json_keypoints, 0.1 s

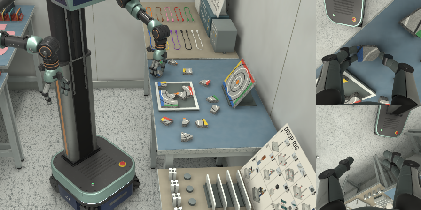R 235 -321 165, 0 2 -100, -19 98 2, 70, tips 0 -44 146, 12 43 147, -12 43 147. L 236 319 22, 0 -2 -100, -13 99 -2, 48, tips 0 32 145, 12 -33 147, -12 -32 147. Base. Camera 1447 -1023 1111, -54 60 -59, 73 69 4
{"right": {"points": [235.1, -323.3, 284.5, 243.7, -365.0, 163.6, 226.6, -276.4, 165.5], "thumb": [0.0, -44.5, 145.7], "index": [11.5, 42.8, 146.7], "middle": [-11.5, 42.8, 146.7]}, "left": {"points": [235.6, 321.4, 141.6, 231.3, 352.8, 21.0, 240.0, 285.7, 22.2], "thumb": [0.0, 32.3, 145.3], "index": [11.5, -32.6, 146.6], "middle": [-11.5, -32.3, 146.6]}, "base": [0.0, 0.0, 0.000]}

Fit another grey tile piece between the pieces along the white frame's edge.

{"right": {"points": [235.1, -323.4, 284.4, 243.7, -365.3, 163.5, 226.5, -276.5, 165.4], "thumb": [0.0, -44.3, 145.7], "index": [11.5, 43.2, 146.7], "middle": [-11.5, 43.2, 146.7]}, "left": {"points": [236.0, 321.1, 152.2, 232.6, 345.3, 31.7, 239.4, 292.6, 32.7], "thumb": [0.0, 21.1, 143.4], "index": [11.5, -23.8, 145.4], "middle": [-11.5, -23.8, 145.4]}}
